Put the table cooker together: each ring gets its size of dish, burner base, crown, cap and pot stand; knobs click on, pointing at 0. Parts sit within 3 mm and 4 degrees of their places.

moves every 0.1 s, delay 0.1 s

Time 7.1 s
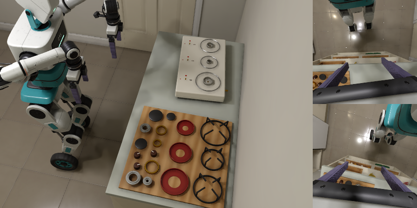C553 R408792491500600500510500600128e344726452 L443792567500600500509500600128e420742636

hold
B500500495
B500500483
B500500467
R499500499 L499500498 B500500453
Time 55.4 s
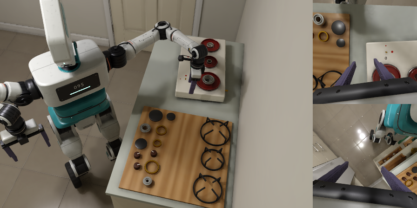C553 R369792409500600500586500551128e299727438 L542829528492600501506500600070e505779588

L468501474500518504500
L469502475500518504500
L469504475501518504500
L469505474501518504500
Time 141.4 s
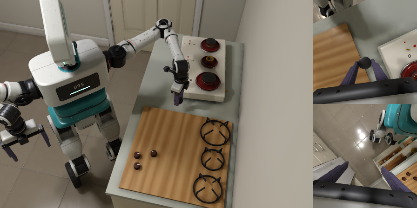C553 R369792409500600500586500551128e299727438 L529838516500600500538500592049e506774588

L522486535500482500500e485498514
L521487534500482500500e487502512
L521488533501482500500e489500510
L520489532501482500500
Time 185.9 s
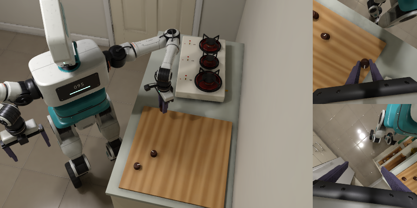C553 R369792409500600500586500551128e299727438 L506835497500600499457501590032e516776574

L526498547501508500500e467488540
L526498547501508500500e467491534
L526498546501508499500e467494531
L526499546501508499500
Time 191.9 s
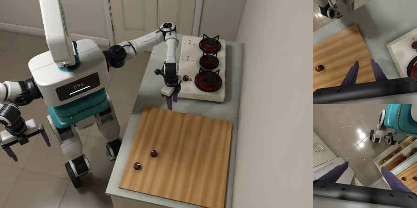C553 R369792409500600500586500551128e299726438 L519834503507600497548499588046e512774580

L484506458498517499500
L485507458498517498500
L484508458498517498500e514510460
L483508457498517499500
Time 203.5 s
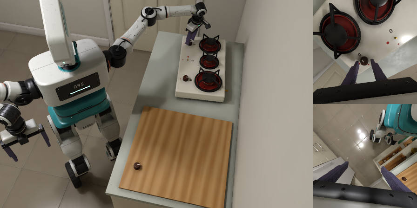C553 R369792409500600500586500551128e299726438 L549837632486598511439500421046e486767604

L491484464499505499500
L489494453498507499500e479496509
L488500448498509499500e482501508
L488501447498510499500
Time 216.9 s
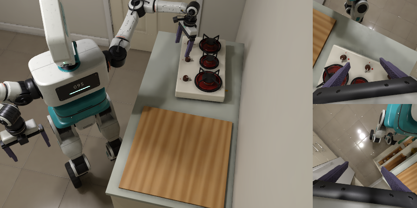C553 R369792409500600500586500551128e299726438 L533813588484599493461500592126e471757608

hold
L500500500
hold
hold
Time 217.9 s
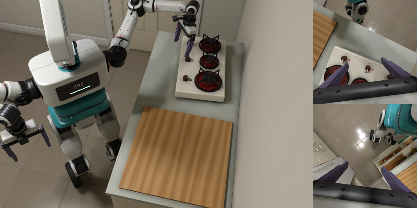C553 R369792409500600500586500551128e299726438 L532811588484598493461500592128e470756608

done
